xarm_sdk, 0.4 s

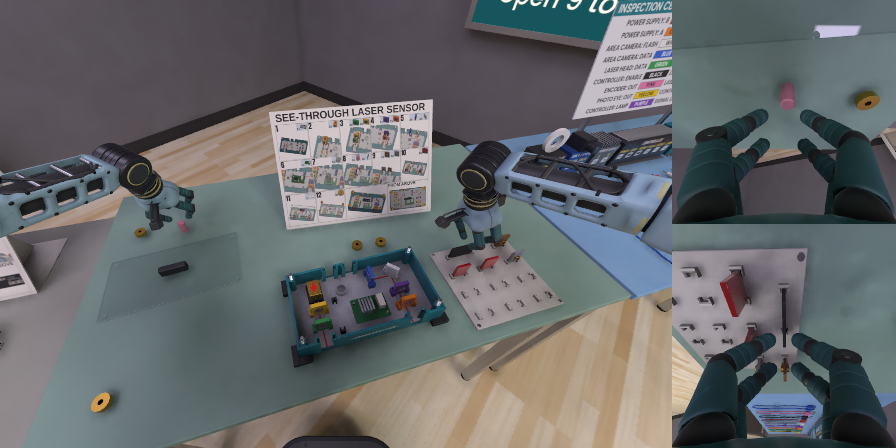R 534 -326 74, 8 -33 -94, 97 26 -1, 15, tips 19 -16 131, 19 16 131, -19 16 131, -19 -16 131. L 631 417 65, 41 11 -91, -27 96 0, 32, tips 18 24 131, 19 -24 131, -19 -24 131, -19 24 131. Base. Head 0 47. Camera 134 1 549, 68 0 -73, 0 -100 0
right.set_servo_cartesian([533.9, -325.6, 74.1, -179.7, 19.7, 105.3])
right.set_gripper_position(116)
right.move_thumb(18.9, -15.9, 130.9)
right.move_index(18.6, 15.6, 131.3)
right.move_middle(-18.6, 15.7, 130.8)
right.move_ring(-18.6, -15.8, 130.9)
left.set_servo_cartesian([630.8, 416.7, 65.0, -179.9, 25.0, -164.4])
left.set_gripper_position(245)
left.move_thumb(18.3, 24.3, 131.3)
left.move_index(18.6, -24.2, 131.2)
left.move_middle(-18.6, -24.2, 130.9)
left.move_ring(-18.6, 23.8, 130.8)
base.move(0.0, 0.0, 0.0)
head.move(0.1, 47.0)

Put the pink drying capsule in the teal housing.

right.set_servo_cartesian([533.9, -325.3, 73.9, -179.8, 19.7, 105.2])
right.set_gripper_position(120)
right.move_thumb(18.9, -16.1, 131.0)
right.move_index(18.6, 15.9, 131.3)
right.move_middle(-18.6, 16.3, 130.8)
right.move_ring(-18.6, -15.7, 131.4)
left.set_servo_cartesian([632.0, 421.3, 55.4, -179.9, 25.0, -164.4])
left.move_index(18.6, -24.2, 131.1)
left.move_ring(-18.6, 23.8, 130.7)
base.move(-0.2, 0.2, 0.0)
